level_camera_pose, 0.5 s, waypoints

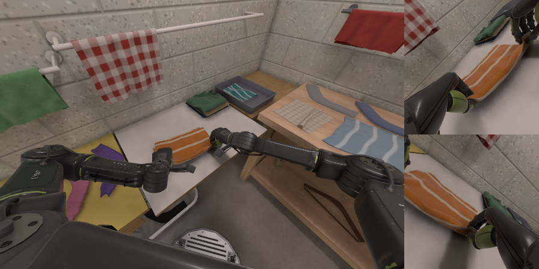R 62 540 420, -16 97 20, -50 -25 83, 0, tips 17 44 122, 22 58 126, 5 58 125, -12 52 122, -27 54 109. L -141 537 315, -4 97 23, 16 23 -96, 0, tips 12 -38 126, 17 -52 126, 4 -50 126, -12 -47 122, -28 -49 109. Base. Head 12 48. Camera 575, 0 74 67, 100 0 0
R515635355484597520450475583000t500500500i500500500m500500500r500500500l500500500 L465634329496597523516523404000t500500500i500500500m500500500r500500500l500500500 B500500500 E500500

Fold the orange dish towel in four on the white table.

R517636352481595523448470580000t501516493i499487495m500495498l500501500 L467636325494596527518527405000t506471488i503516493m501508495 E497498
